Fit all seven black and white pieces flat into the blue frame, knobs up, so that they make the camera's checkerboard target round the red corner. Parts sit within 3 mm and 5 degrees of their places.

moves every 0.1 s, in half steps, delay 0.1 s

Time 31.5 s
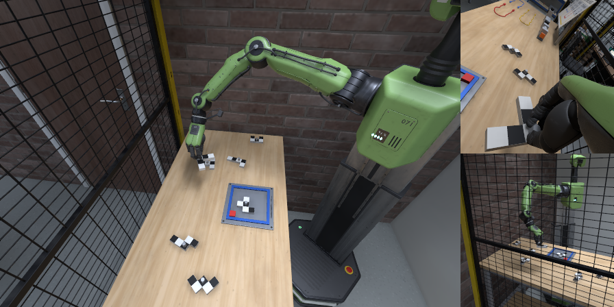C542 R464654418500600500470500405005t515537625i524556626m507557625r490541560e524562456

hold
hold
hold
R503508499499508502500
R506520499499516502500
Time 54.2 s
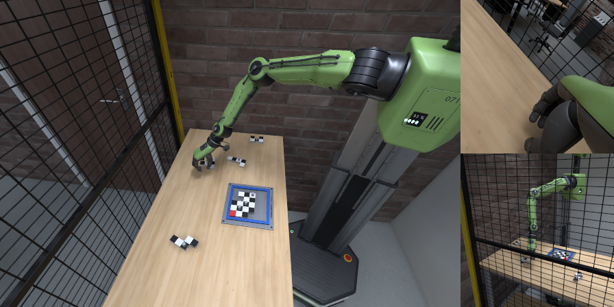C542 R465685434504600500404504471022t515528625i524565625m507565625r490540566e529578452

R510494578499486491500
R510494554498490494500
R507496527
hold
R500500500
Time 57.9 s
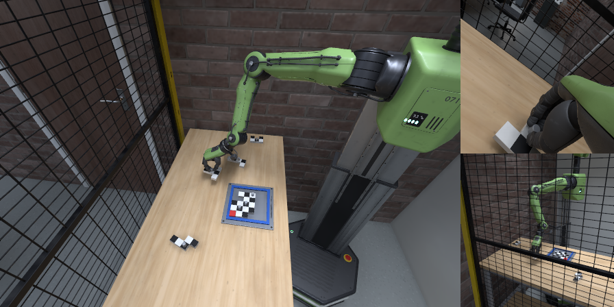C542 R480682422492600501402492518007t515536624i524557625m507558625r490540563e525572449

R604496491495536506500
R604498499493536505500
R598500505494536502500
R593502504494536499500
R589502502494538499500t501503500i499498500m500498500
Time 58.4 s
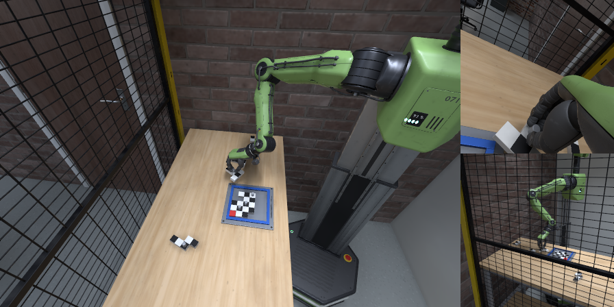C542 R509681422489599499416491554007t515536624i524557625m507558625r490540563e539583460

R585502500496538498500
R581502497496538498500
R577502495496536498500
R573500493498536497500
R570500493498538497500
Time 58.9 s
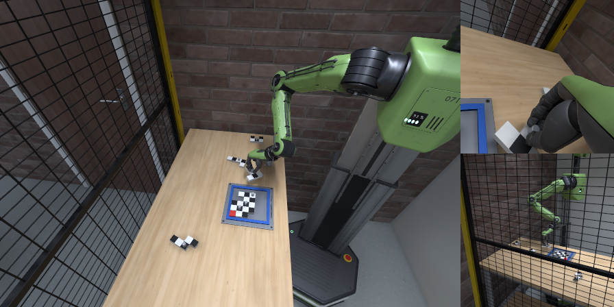C542 R528681421490599499437494577007t516536625i524557626m507557626r490540563e558598465

R569502494498538497500
R567500495498538497500
R568500492499536496500
R564500490499534496500
R552498491501528497500
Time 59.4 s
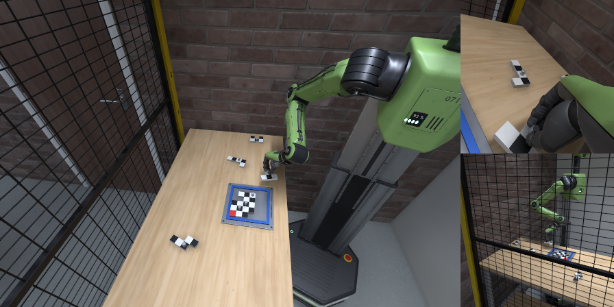C542 R546681419493600501467497594007t516536625i524557626m507557626r490540563e575611462

R539498493501520497500
R521500495499510498500
hold
hold
hold
B504500502
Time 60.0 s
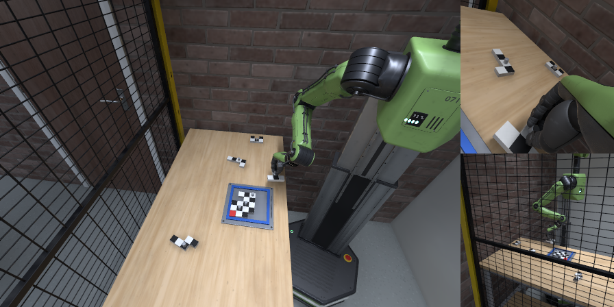C542 R551681419494600501476497597007t516536625i524557626m507557626r490540563e579614461

B517500507
B533500514
B543501518
B544501519
R498500494 B535501514
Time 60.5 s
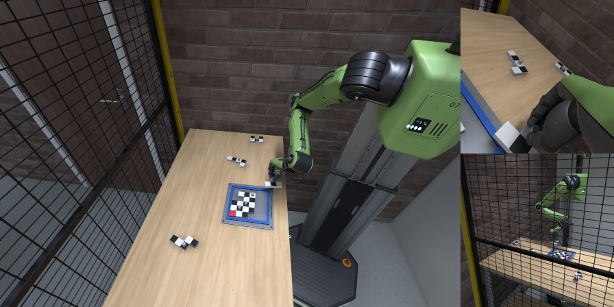C542 R543681402494600501471498596007t516536625i524557626m507557626r490540563e569614443

B519500507
B511500501
B519500499
B535500500
B546500500
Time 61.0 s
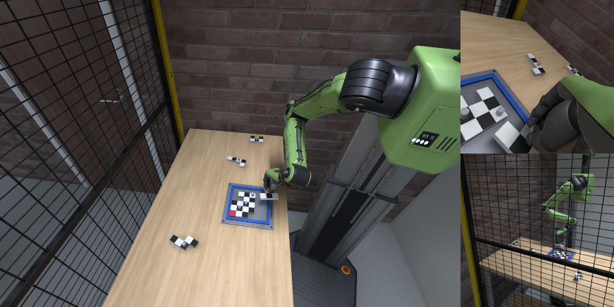C542 R539681392494600500470498595007t516536625i524557626m507557626r490540563e562614431

B547500500
B540500500
B526500500
B511500497
B508500485
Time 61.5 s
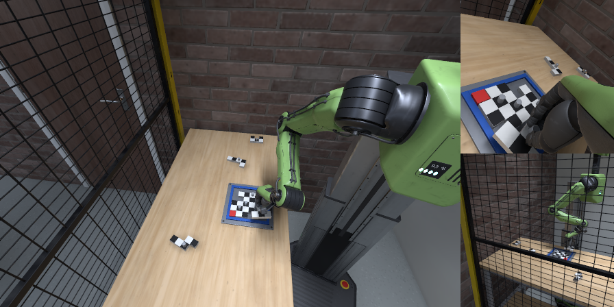C542 R529681371494600501470497595007t516536625i524557626m507557626r490540563e555614415

B516500467
B526499451
R496500491 B529499445
R498500497 B527499450
B519499463
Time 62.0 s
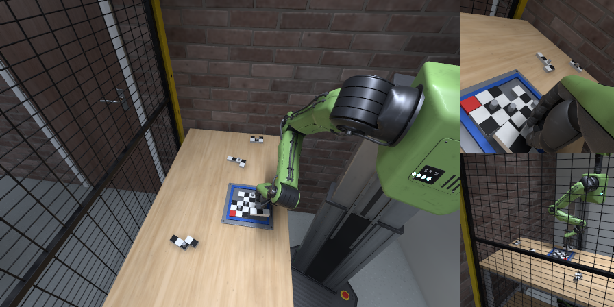C542 R528681374494600502484497599007t516536625i524557626m507557626r490540563e560614414

B509500482
hold
R501498499
hold
hold
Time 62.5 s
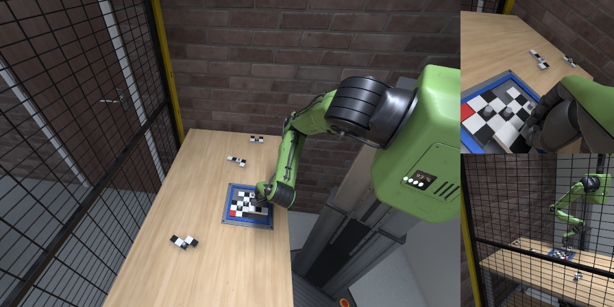C542 R528681376494600502489498599007t516536625i524557626m507557626r490540563e561614413

hold
hold
hold
R501514499499500499500
R500530497496500498500
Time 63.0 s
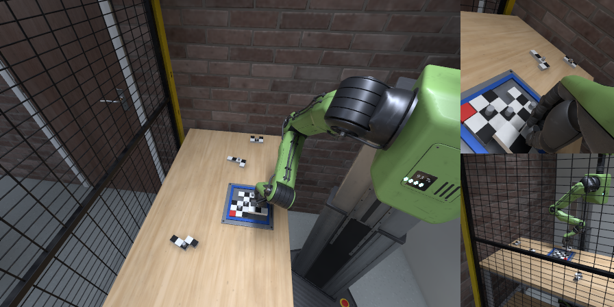C542 R527681375494600502488498599007t516536625i524557626m507557626r490540563e561614413

R499532499496500498500
R500524500
R500512500499500499500
hold
hold
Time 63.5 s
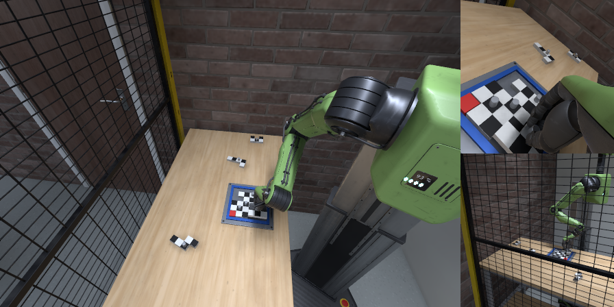C542 R527687375496600499488500599007t516536625i524557626m507557626r490540563e562616412

R501502499
R501504499497500500500
R500508500
R500510500
R500514500499500499500
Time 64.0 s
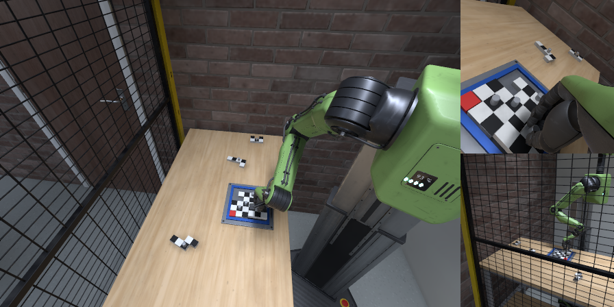C542 R527689375496600498488501599007t516536625i524557626m507557626r490540563e563616412

R500514500
R500512500
R500510500
R500506500
R499504499500498500500
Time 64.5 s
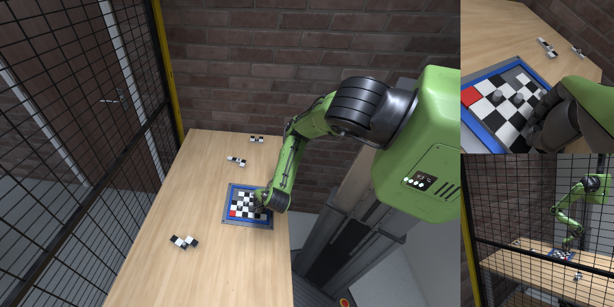C542 R527692375497600498489502599007t516536625i524557626m507557626r490540563e563617411

hold
R500500500500500500500
hold
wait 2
R500498500501500499500t500503499i500499499m500499499
Rt500501500i500499500m500499500
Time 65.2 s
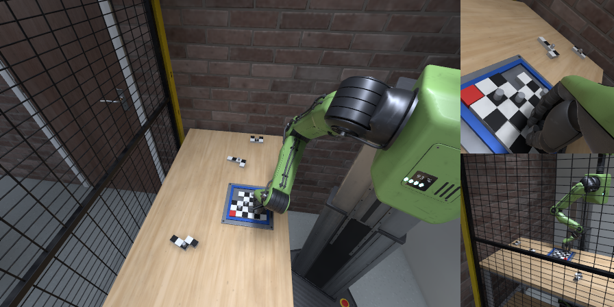C542 R527692375497600497488502599007t516536625i524557626m507557626r490540563e563617411

R500500500t500499500i500501500m500501500
Rt500498500i500502500m500502500
Rt500497500i500504500m500504500
Rt500495500i500505500m500505500
Rt500497500i500503500m500503500r500500501
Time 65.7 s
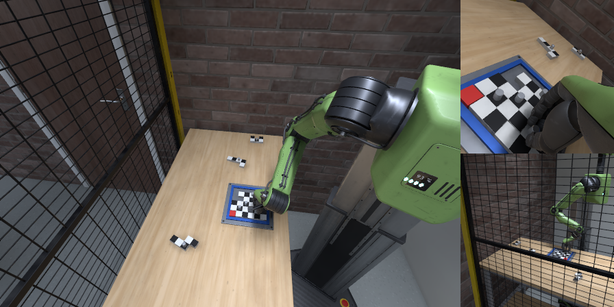C542 R527692375498600498488502599013t515533625i524561626m507560626r490540563e563617410

Rm500501500r500500502
Rt500501500i500499500r500500502
Rr500500502
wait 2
R501480499501498501500
R496464496503496503500
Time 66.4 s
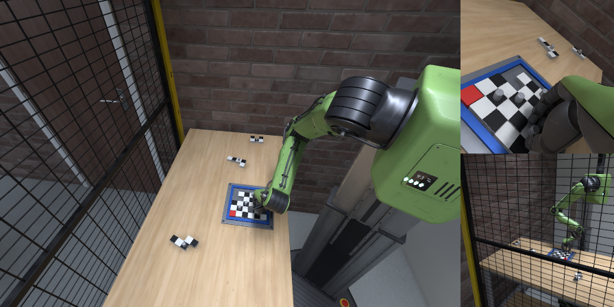C542 R527692375497600498488502599016t515531625i524562626m507562626r490540566e563616411

R467468481503494506500
R435482464504492507500t500498500i500503500m500502500
R414488454504492507500t500497500m500503500
R409490450504492507500
R407492452501494507500
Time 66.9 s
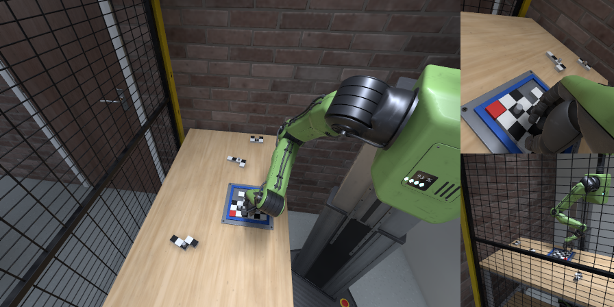C542 R513685367492600500482498598020t515529625i524564626m507565625r490540566e551622404

R410494455501496507500
R409496456503498506500
R406496456
R406498456501502501500
R406500456500504500500
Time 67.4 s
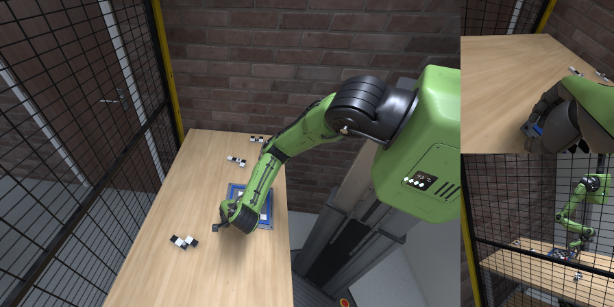C542 R488684355488599502480495598022t515529625i524565626m507565626r490540566e536628388

R407500455500508497500
R407498455500512494500
R407496455500514492500
R411494459498514491500
R431492468498512491500
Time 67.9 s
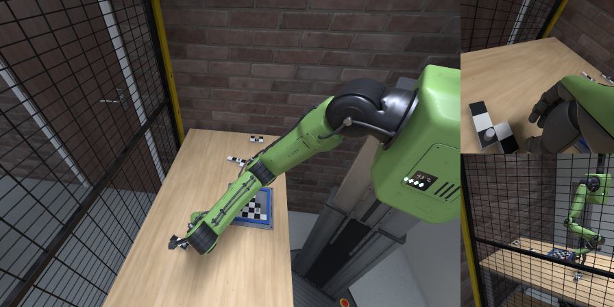C542 R463684342494600503489496599022t515529625i524565626m507565626r490540566e519628364

R454492479497508494500
R478496490499504499500
R494498500
hold
hold
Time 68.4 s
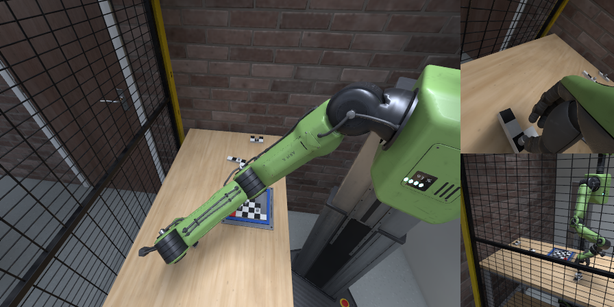C542 R454683338498600502494498600022t515529625i524565626m507565626r490540566e514626357

R500506500500506500500
R501512501500510500500
R503514500501510499500
R503516500501510499500
R501526501500510500500
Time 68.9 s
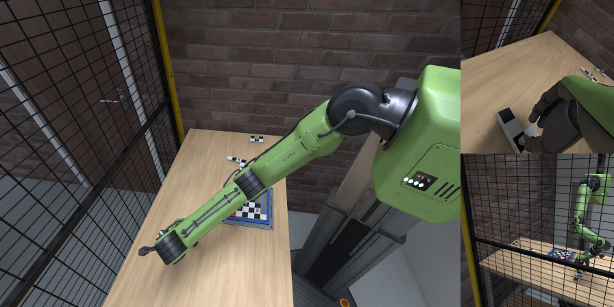C542 R455686338499600503501497600022t515528625i524565626m507565626r490540566e513626354

R501538501497510500500t500508500i500494500m499495500
R500534500499508499500t500508500i500493500
R500524500499506499500t500508499i500493499m500494499
R500512500t500502499i500493499m500494499
Rm500495500
